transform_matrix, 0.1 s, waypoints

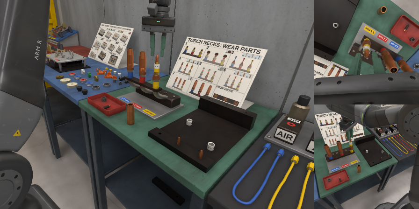R 631 79 245, 0 0 -100, -46 89 0, 24. Base. Camera 56 -346 390, 73 52 -45, 60 -80 5
matrix: -0.887 -0.461 0.000 0.631 -0.461 0.887 -0.001 0.079 0.000 -0.001 -1.000 0.245; gripper: 0.024
base: 0.000 0.000 0.000

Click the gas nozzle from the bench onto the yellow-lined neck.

matrix: -0.889 -0.457 -0.005 0.626 -0.457 0.889 -0.001 0.080 0.005 0.001 -1.000 0.257; gripper: 0.029
base: 0.001 0.000 0.000
